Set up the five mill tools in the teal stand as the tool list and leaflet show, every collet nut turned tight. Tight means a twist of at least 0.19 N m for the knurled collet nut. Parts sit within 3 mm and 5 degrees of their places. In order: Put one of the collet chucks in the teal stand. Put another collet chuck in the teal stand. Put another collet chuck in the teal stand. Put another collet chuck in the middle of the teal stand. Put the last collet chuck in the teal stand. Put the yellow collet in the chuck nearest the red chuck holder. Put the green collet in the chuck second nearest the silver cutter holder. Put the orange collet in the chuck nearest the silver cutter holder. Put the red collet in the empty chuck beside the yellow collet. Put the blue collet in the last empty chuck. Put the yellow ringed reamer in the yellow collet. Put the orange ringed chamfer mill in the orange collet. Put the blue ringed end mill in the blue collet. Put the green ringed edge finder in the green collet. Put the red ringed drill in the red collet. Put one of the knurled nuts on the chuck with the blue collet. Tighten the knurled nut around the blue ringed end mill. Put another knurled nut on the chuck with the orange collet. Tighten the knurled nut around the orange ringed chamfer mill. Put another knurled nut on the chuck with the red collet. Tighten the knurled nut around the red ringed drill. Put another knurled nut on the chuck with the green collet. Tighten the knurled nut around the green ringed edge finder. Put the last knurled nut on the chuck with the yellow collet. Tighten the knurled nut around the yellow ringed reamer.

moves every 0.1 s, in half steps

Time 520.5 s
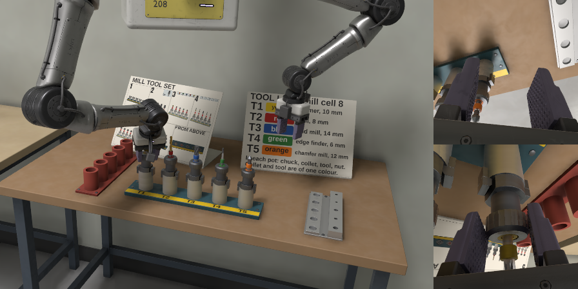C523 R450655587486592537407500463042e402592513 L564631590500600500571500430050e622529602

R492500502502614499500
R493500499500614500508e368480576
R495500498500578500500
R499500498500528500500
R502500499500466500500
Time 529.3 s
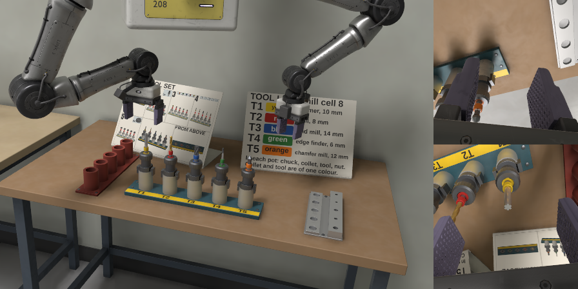C523 R447623585500600500407500537094e380594541 L563631590500600500571500430050e622529602

hold
hold
hold
hold
hold
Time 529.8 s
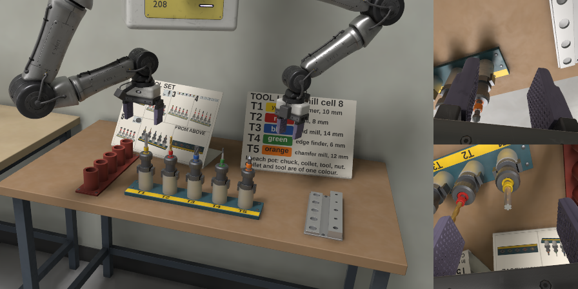C523 R447623585500600500407500537094e380594541 L563631590500600500571500430050e622529602

done
